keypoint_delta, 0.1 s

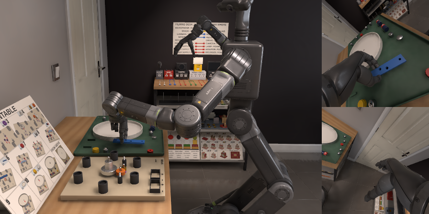R 149 171 1712, 0 100 0, -97 0 24, 96, tips 15 -12 123, 21 106 124, 4 106 125, -13 107 122, -28 104 102. L -166 484 1136, 0 100 0, 0 0 -100, 23, tips 15 -26 124, 24 -64 125, 6 -65 125, -10 -41 57, -22 -41 52. Base. Camera 524, 0 28 96, 100 -1 0

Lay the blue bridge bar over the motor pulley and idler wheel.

R500500500500500500500500500 L500497500500501514500501484t501485496i499507498m500506497r499499499l500500500
